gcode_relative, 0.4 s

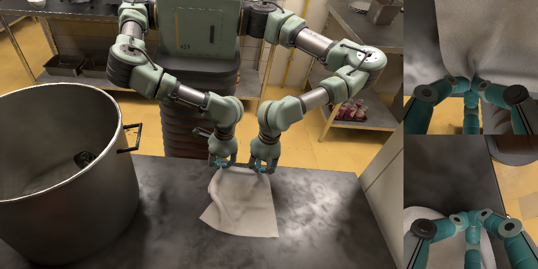R 426 117 41, -5 1 -100, -64 77 4, 0, tips 0 -8 146, 6 -2 145, -5 6 146. L 426 245 40, -5 1 -100, 53 -85 -3, 0, tips 0 7 147, 8 -5 146, -5 -2 146. Camera 960 82 693, -72 -4 -70, -9 100 3

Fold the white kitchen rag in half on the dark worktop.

T1 G91 G1 X21.2 Y-0.6 Z57.7 A2.0 B7.9 C6.9 S40.5
T2 G91 G1 X25.3 Y0.4 Z54.5 A-0.1 B8.1 C0.1 S42.1
